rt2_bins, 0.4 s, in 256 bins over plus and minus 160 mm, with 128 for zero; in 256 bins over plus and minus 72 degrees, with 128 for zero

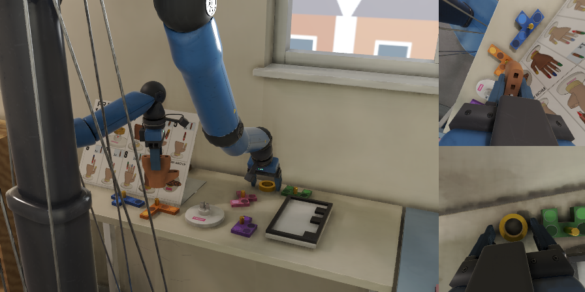R 647 -120 18, 43 8 -90, 18 -98 0, 78. L 352 112 147, 0 0 -100, 84 54 0, 31. Base. Camera -655 -769 741, 78 50 -37, 54 -84 0

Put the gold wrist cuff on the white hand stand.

0 128 128 128 128 128 128 145 128 128 128 128 128 128 255 128 128 128
